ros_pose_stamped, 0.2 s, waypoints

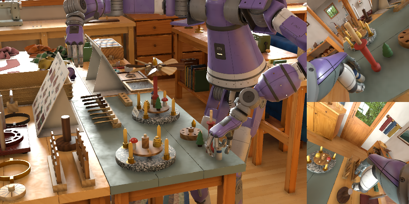R 598 -255 328, 0 0 -100, 71 70 0, 27, tips 15 26 125, 23 68 125, 6 68 125, -10 40 66. L 380 230 29, 0 0 -100, -86 51 0, 41, tips 15 -19 124, 23 -75 125, 6 -75 125, -10 -41 66. Base. Camera 1581 1000 701, -70 -63 -32, -67 75 -2
right_pose: {position: {x: 0.5975, y: -0.2552, z: 0.3276}, orientation: {x: 0.385, y: 0.923, z: 0.002, w: 0.001}}
right_gripper: {position: 0.0269}
right_thumb: {thumb_x: 0.0150, thumb_y: 0.0260, thumb_z: 0.1246}
right_index: {index_x: 0.0233, index_y: 0.0678, index_z: 0.1254}
right_middle: {middle_x: 0.0064, middle_y: 0.0680, middle_z: 0.1249}
right_ring: {ring_x: -0.0100, ring_y: 0.0399, ring_z: 0.0658}
left_pose: {position: {x: 0.3797, y: 0.2305, z: 0.0291}, orientation: {x: 0.495, y: -0.869, z: -0.001, w: 0.001}}
left_gripper: {position: 0.0415}
left_thumb: {thumb_x: 0.0149, thumb_y: -0.0185, thumb_z: 0.1242}
left_index: {index_x: 0.0235, index_y: -0.0750, index_z: 0.1254}
left_middle: {middle_x: 0.0059, middle_y: -0.0750, middle_z: 0.1249}
left_ring: {ring_x: -0.0100, ring_y: -0.0407, ring_z: 0.0658}
base: {forward: 0.0000, left: 0.0000, turn_left: 0.000}

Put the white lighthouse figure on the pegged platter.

right_pose: {position: {x: 0.5977, y: -0.2552, z: 0.3278}, orientation: {x: 0.385, y: 0.923, z: 0.002, w: 0.001}}
right_gripper: {position: 0.0272}
right_thumb: {thumb_x: 0.0151, thumb_y: 0.0256, thumb_z: 0.1246}
right_index: {index_x: 0.0233, index_y: 0.0684, index_z: 0.1253}
right_middle: {middle_x: 0.0065, middle_y: 0.0681, middle_z: 0.1249}
right_ring: {ring_x: -0.0101, ring_y: 0.0403, ring_z: 0.0651}
left_pose: {position: {x: 0.3796, y: 0.2300, z: 0.0241}, orientation: {x: 0.495, y: -0.869, z: -0.001, w: 0.001}}
left_gripper: {position: 0.0417}
left_thumb: {thumb_x: 0.0150, thumb_y: -0.0181, thumb_z: 0.1242}
left_index: {index_x: 0.0230, index_y: -0.0751, index_z: 0.1254}
left_middle: {middle_x: 0.0059, middle_y: -0.0749, middle_z: 0.1249}
left_ring: {ring_x: -0.0102, ring_y: -0.0407, ring_z: 0.0651}
